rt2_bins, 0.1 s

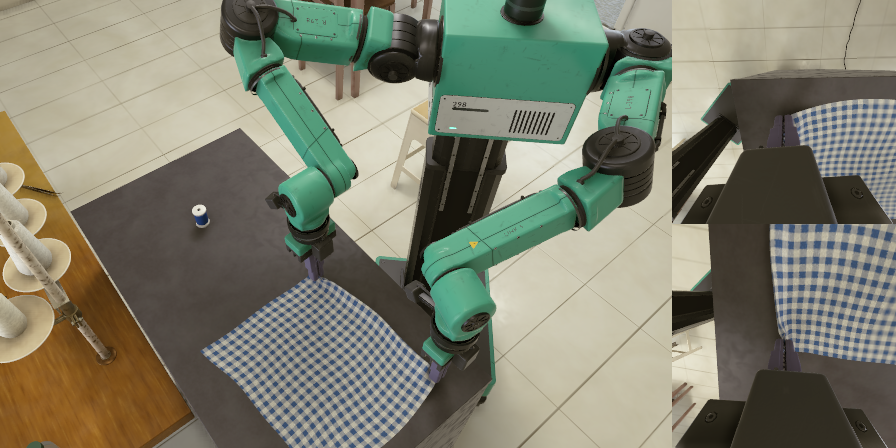R 347 -311 27, -4 4 -100, 76 -65 -5, 2. L 518 -84 26, 1 0 -100, 76 -65 1, 2. Camera 888 -207 872, -61 -7 -79, -12 99 0

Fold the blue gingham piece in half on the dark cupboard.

0 124 132 139 130 130 128 255 123 132 140 126 126 128 254
